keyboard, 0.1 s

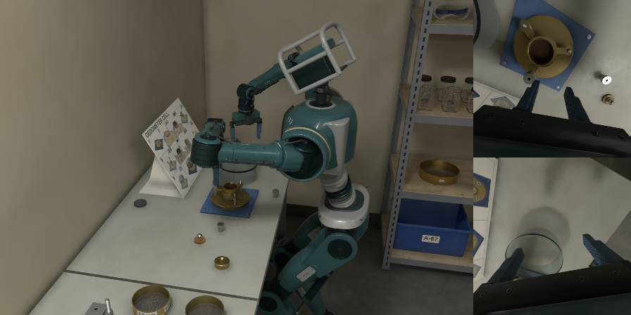R 34 848 1891, 0 100 0, 92 0 39, 110. L -82 864 1558, 0 100 0, 3 0 -100, 47. Base. Camera 989, 0 45 89, 100 1 0

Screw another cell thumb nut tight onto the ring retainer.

L> d1 s10 q11
